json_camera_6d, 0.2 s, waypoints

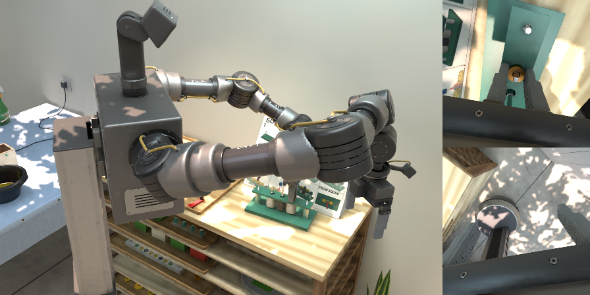R 344 171 1078, -2 88 47, 30 46 -84, 110. L 263 182 1649, -1 88 48, -47 41 -78, 22. Base. Camera 1029, 2 -88 -47
{"right": {"position": [0.344, 0.171, 1.078], "rotation": [0.954, -0.129, 0.272, 0.301, 0.456, -0.837], "gripper": 0.110}, "left": {"position": [0.263, 0.182, 1.649], "rotation": [0.880, 0.237, -0.412, -0.475, 0.413, -0.777], "gripper": 0.022}, "base": [0.000, 0.000, 0.000]}

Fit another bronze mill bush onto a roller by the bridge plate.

{"right": {"position": [0.344, 0.171, 1.078], "rotation": [0.954, -0.129, 0.272, 0.301, 0.456, -0.838], "gripper": 0.110}, "left": {"position": [0.263, 0.182, 1.649], "rotation": [0.878, 0.235, -0.416, -0.478, 0.413, -0.776], "gripper": 0.035}, "base": [0.000, 0.000, 0.000]}
